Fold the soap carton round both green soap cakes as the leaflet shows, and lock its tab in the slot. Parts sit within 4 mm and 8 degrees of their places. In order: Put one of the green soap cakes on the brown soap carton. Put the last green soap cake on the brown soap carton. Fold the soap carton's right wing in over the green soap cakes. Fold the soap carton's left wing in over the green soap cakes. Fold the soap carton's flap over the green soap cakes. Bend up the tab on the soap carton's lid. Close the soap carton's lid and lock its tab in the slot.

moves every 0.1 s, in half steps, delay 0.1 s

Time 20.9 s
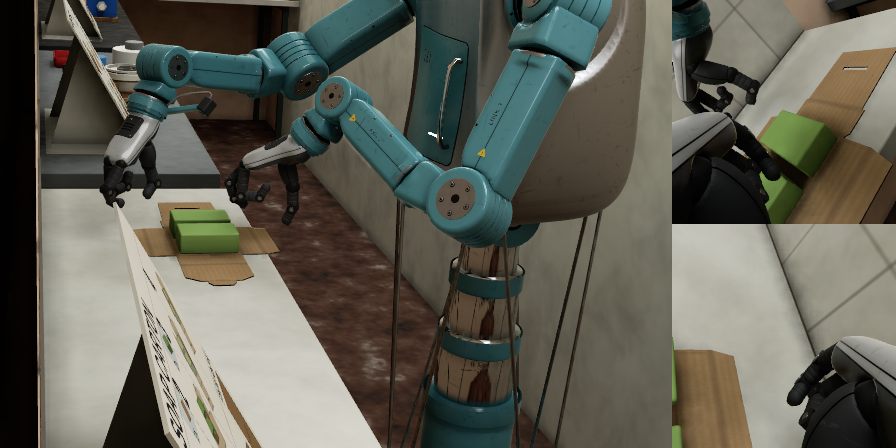C518 R428625647506599509445511417029t516515609i516575608m506543574e486577716 L478626649493600501599507490037t516492621i516425608m506457574e550600592

R510538467502494501500t499504501i501492498m500500498 L512540513501512503500t500490488i500503500
R508536477502494501500t501504498i500498500m500501500 L507536509501512503500t500497499i500501500
R505532485500496500500t501507496i500497499m500500499 L505530504501512503500t499498500i501506498m500500499
R503524492500496500500t501511495i501493497m500500497 L501520503501512503500t500499499i500501500m500500501
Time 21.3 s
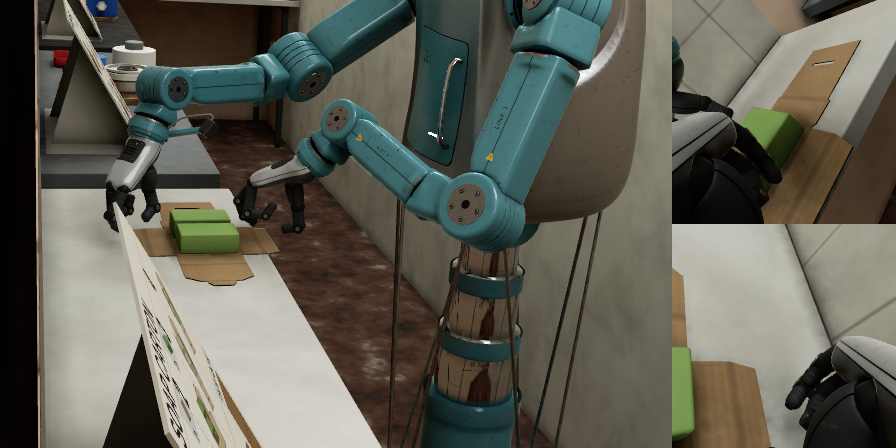C518 R430633641506599510449512415021t516521607i517570607m506544574e488577709 L481633652491600502598509481025t516482609i517427608m506457574e554601591

R501516498500496500500t500498500i500500501m500500501 L502514501501512503500t500500497m500500501
R500508500t500497501i499504502m500500502 L500506500t501499498
Rm500500502 Lt501497499i500499500
hold
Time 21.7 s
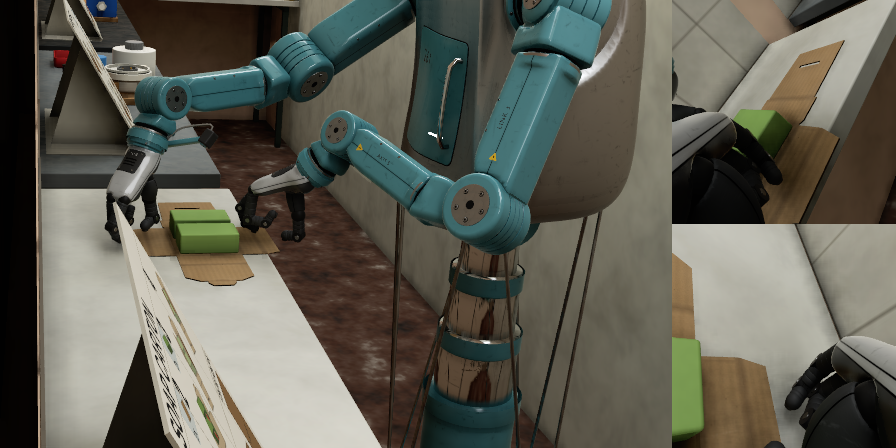C518 R431636640506599511451512414020t516522606i517570607m506544574e488576707 L481636652490599503596510475023t516481607i517429608m506457575e555601588

Lt500498500
R500502500 L500502500
R500512500 L498512499
R502522501500498500500e496496501 L497520501
R506516502e495498507 L496516501
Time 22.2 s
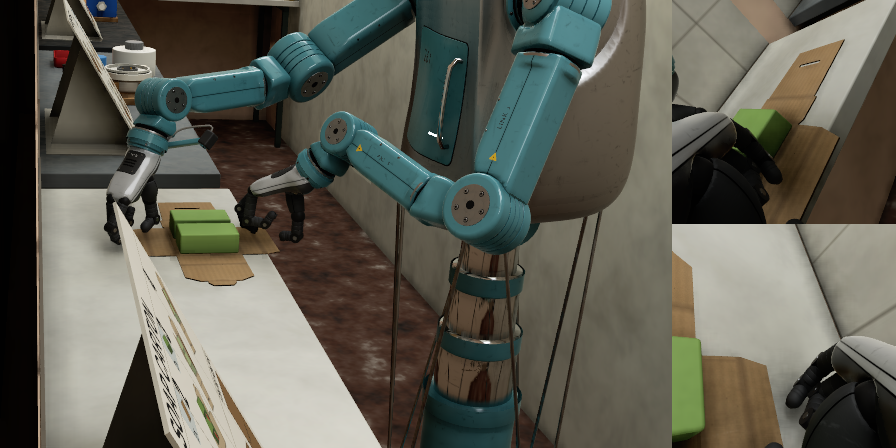C518 R431637640506599510450512414021t516522606i517572608m506544574e489576706 L481637652490599503596510475021t517479606i517428608m506457575e555601588

R507506505e500506513 L492506499
R515504505 L487500495
R517504506 L483498494
R513496505 L489490496i500499500
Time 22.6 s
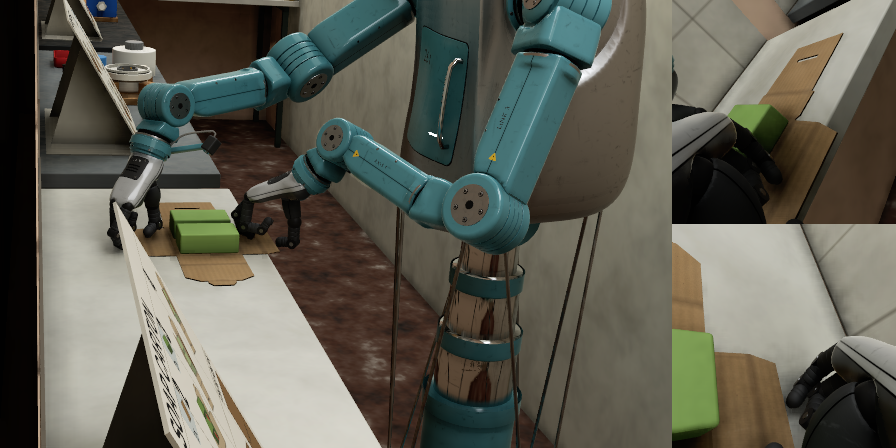C518 R432638641506599510451511414021t516522606i517572607m506544574e488577709 L479639652490599503596510475021t517479607i517429607m506457575e555601589

R509488503 L492480497
R510478502 L491470497t498497499
R512470502i501495499 L489466496e479490492
R518468504i501494498 L482464496t497496498
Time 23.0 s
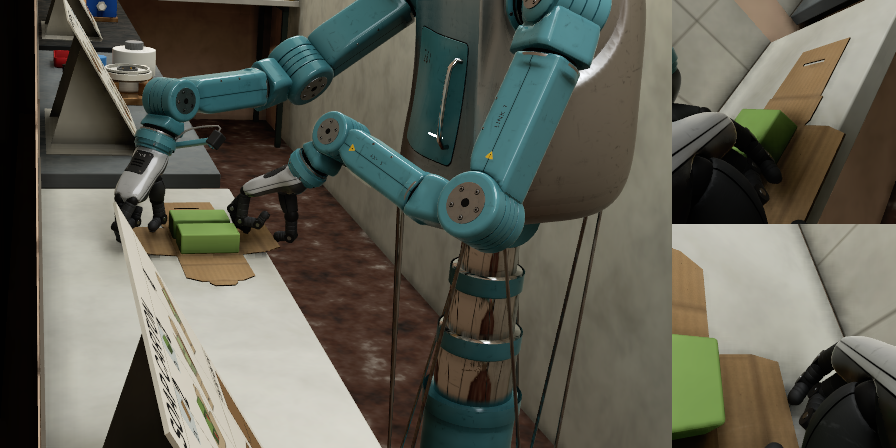C518 R433635641505599510451512414023t516522606i516576609m506544574e488578711 L478635652490599503596510475023t519480608i517428607m506457575e553600589

R521472506501498498500i501493498 L479468492499500502500
R525476507501490498500i501492498 L476470491500494506500t497496498
R526480510503480499500i501492498 L472472488502488511500t497496498
R528486512503476499500i501493499 L471478487503486514500t497496499
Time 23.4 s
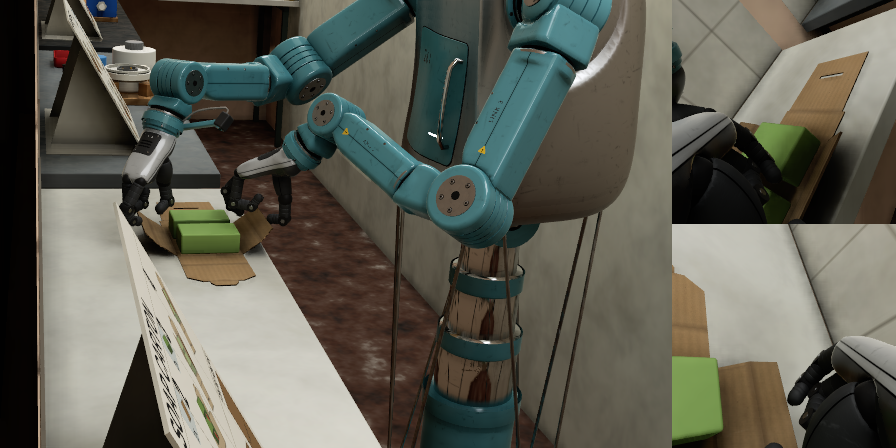C518 R436628642505599510453511413022t516522606i516574608m506544574e488579715 L475628651489599503597512477022t518479606i517428607m506457575e549599588

R523488513503474497500 L474480489502486513500
R505480508501472498500 L491474495501486515500
R485470501500474500500t500497500i500501500 L511468500502484518500t498502501i499497500
R471478498497482501500t499492503i499509503 L527480501505488521500t498509504i498492503
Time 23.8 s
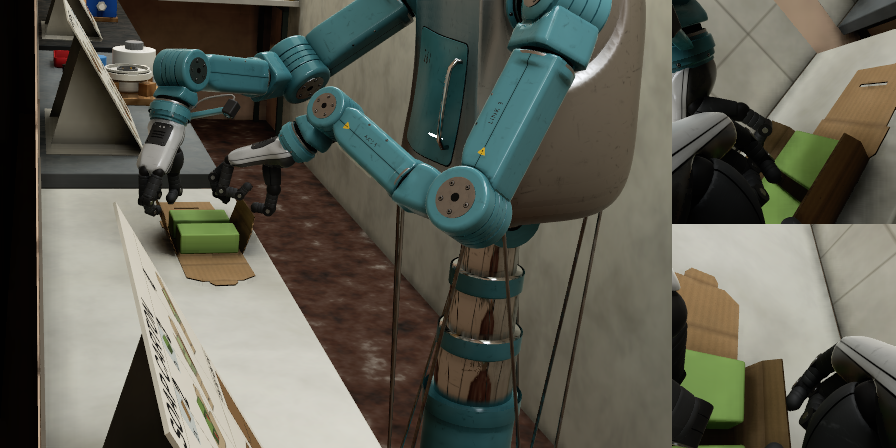C518 R440624644504599511470512405019t516522606i517568607m506544574e487579718 L470623649478598503597522487019t515476605i517428607m506457575e550600590

R466494500494490500500t499487510i498516511 L538498501506494524500t500510504
R460518517491494501500t499486515i498517518 L548516490506496524500
R458534534493496502500t499483513i499518513 L553530483506496524500t502503501
R472544535493496502500t500482507i500517505 L537540481506496524500e577502477
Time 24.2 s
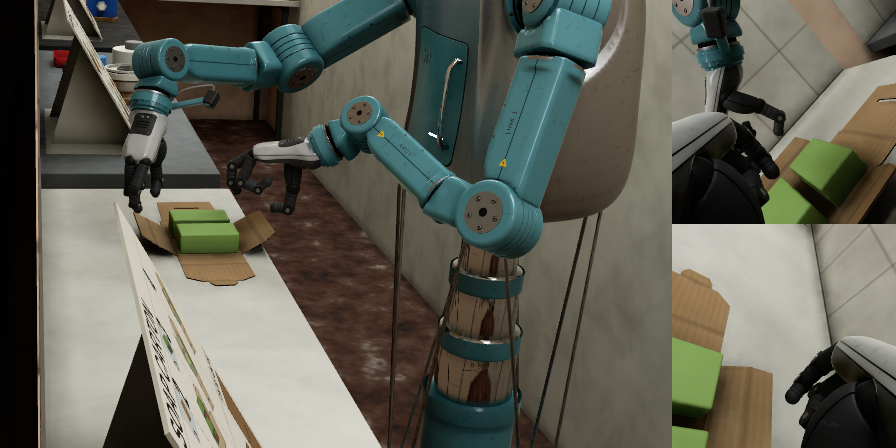C518 R433623644502600508479508403040t515509617i515585620m506544574e484574716 L476622648463593505592538495032t514485609i515420610m506457575e562603588

R491544524490496503500t502485502i500515499 L514546484506496524500
R501538515490496503500i501509499 L502538488507496522500
R502526507493496502500t500495499 L499526496507498522500
L500512500505498515500
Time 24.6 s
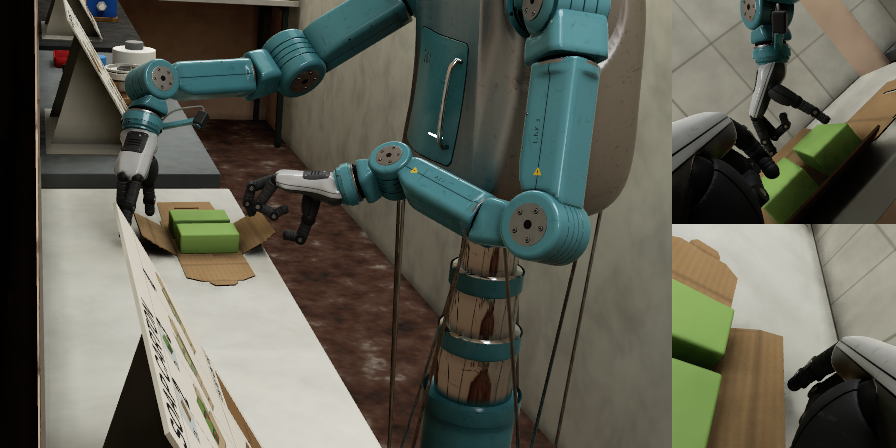C518 R430632650501600502482502402070t517490624i515605624m506544574e485577718 L481630645448585508585553499033t516486610i515420610m506457575e576603586

hold
R500500500t499500500
hold
R502500501 L496500499
